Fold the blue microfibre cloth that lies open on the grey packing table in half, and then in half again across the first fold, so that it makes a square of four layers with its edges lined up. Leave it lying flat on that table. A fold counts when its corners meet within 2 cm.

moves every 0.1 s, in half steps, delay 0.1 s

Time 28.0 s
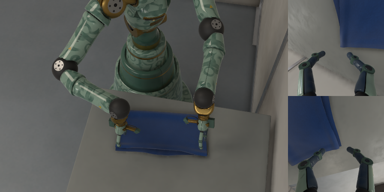C559 R475851417498599486466487407039t500475596i500525597e428813465 L542849413502585447537549579039t500525596i500475596e552803498

R574486500499536496500 L503490524502530483500
R582488500499536496500 L502492526503530485500e531492510
R587490503499536494500 L504492530503530485500
R593492504499538494500 L505494532502534483500
R599494503499542494500 L506496536502538481500
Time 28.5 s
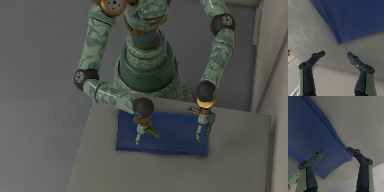C559 R492848416498599487438488422039t500475596i500525597e446819459 L543847417500586448563540566039t500525596i500475596e562802501

R604500500499550494500 L505500540503544477500
R608504497498560492500 L505504542502550473500
R608510497498562490500 L506512544502554471500
R606516497498560490500 L506516546502552473500
R594518498498554492500 L506520544501548475500
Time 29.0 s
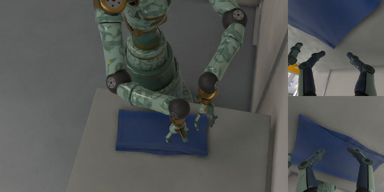C559 R523848415498599487407494464039t500475596i500525597e474821458 L545848428498587451593520530039t500525596i500475596e572801506

R582520498498548492500 L507520539502542479500
R565518498499540494500 L505518534500534484500e517498511
R549516499499530494500 L502516528501526487500
R527510502499518496500 L502508518500516492500
R509502504 L500502508
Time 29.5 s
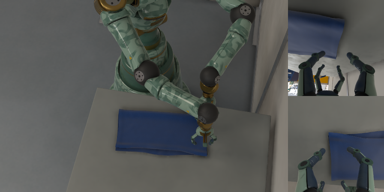C559 R544854414499599487400499504039t500475596i500525597e496813462 L546854437496588453600502495039t500525596i500475596e578801511

R500498502
hold
hold
hold
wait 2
R495496505 L498498500
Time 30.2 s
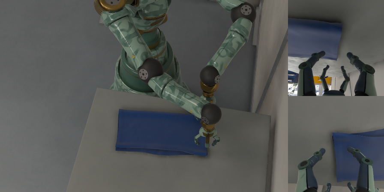C559 R545854414499599487400500507039t500475596i500525597e498812462 L546854438496588453600500493039t500525596i500475596e579801512

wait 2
R497498503
hold
R497500503 L498502502
R496514501498500500500 L497516505500500498500
R496530499 L495532507
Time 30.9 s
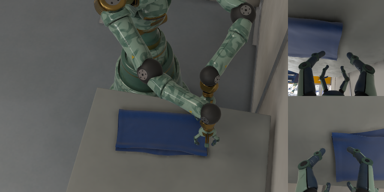C559 R545854414499599487400500507039t500475596i500525597e497813462 L546854438496588453600500493039t500525596i500475596e578801511

R496536499 L497536507
R496532501 L499534504
R497526503 L499528504
R497518503 L499520504
R497508505 L499510504
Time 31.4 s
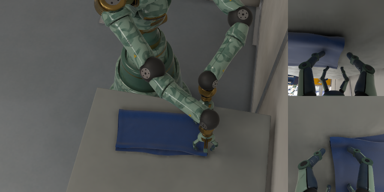C559 R544863413499599486400500507039t500475596i500525597e500812464 L546863438497588453600500493039t500525596i500475596e576806512

Li500500501
Ri500499501
R497502505
Rt500505500i500495501 L500504502t500495500i500504501
Li500505501
Rt500505500
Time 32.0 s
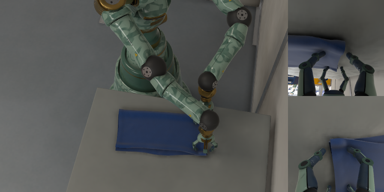C559 R544864413498599486400499507038t500476596i500525596e501811464 L546864438496588453600500493038t500524596i500476596e576807512

Rt500505500i500495501 Lt500496500
Rt500505500 Lt500496500i500505500
Rt500505500 Lt500496500
Rt500505500i500500501 Lt500496500i500500501
Rt500505500 Lt500496500
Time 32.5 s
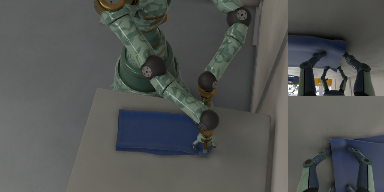C559 R544864413498599486400499507028t500484597i500523597e501811464 L545864438496588453600500493029t500517596i500478596e576807512

Rt500505500 Lt500496500
Rt500505500 Lt500496500
Rt500505500 Lt500496500
Rt500505500 Lt500496500
Rt500506500 Lt500496500
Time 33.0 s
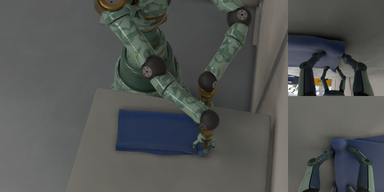C559 R544864413498599486400499507022t500491597i500524597e501811464 L546864438496588453600500493024t500512596i500477596e576807512

Rt500506500 Lt500496500
Rt500506500 Lt500496500
Rt500506500 Lt500496500
Rt500506496i500490498 Lt500496500
Rt500517487i500471489 Lt500496500
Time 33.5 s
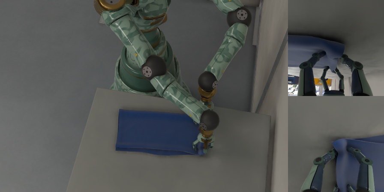C559 R544864413498599486400499507013t500500597i500525597e501811464 L546864438496588453600500493018t500505596i500476597e576807512

Rt500523478i500459476 Lt500496500
Rt500522479i500461473 Lt500495500
Ri500463474
Ri500463475 Lt500495497i500511498
Lt500484488i500529489
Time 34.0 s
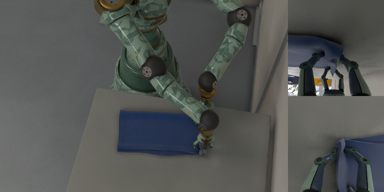C559 R544864413498599486400499507001t500505593i500517595e501811464 L546864438496588453600500493012t500499596i500476597e576807512

Lt500477478i500541475
R499496504 L500498502t500477478i500538473
R499478504500500500500 L501480504501500496500i500537474
R501454504500500502500 L503456503500500492500
R509428502499500504500t500522479i500463474 L509430502500500490500
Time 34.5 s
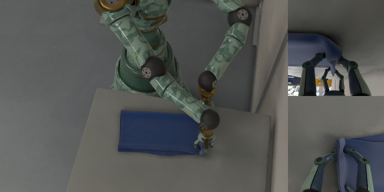C559 R545863413498599486400499507001t500504593i500517595e500812464 L546863438497588453600499493002t500496594i500484595e576806511

R517410502499500504500 L519410502500500490500
R524402505501500504500 L525402501500500490500e518440500
R526402505501500504500 L525404501499500488500e515442501
R513408505499500506500 L515408501499500488500e508448500
R495418507499500506500 L497420503499500488500e499452494
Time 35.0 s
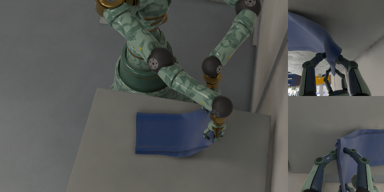C559 R551838412494599486400495507001t500504594i500517595e506798463 L552838438507588453599488493002t500496594i500484595e581792512

R469452507501500506500 L470454504499500486500
R446490508501500506500i500463473e449550472 L450490505499500484500
R440514507e441560476 L444512504499500486500
R446522508501500504500 L448520505498500490500
R467516507 L468518505
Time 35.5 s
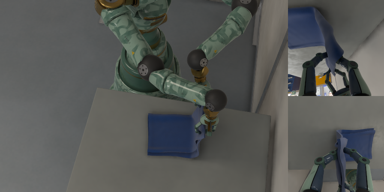C559 R541832413489599487401490507001t500505594i500517595e499802458 L542832439518586452597476493001t500497594i500484595e577785507

R485506505 L486508503
hold
R499500504
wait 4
R501498504
hold
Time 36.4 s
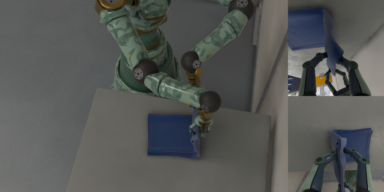C559 R538834413488598487401489507001t500505594i500517595e495806458 L539834439519585451597475493001t500497594i500484595e574787505

hold
hold
R483502496498504502500 L475502497501504494500
R463506488499508504500 L447506491499506488500
R444514488499508506500 L428514491499506486500
